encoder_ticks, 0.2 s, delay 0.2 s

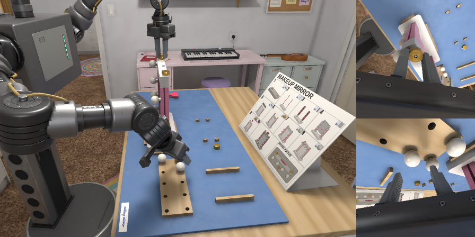R joints 80 45 -92 87 -48 4 74, 621 -242 879, 31 48 -82, -84 55 0, 54. L joints 138 8 -130 95 -55 45 55, 512 117 1135, 0 -1 -100, 87 -49 0, 25. Torso joints 712. Base. Camera 672 -888 1386, -8 87 -48, 100 9 0
2954,2563,1006,3038,1508,2089,2887,54,3613,2140,573,3125,1426,2561,2672,25,712,0,0,2048

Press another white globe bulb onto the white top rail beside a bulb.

2922,2556,1003,3016,1535,2084,2861,48,3612,2140,572,3125,1427,2560,2672,0,712,0,0,2048
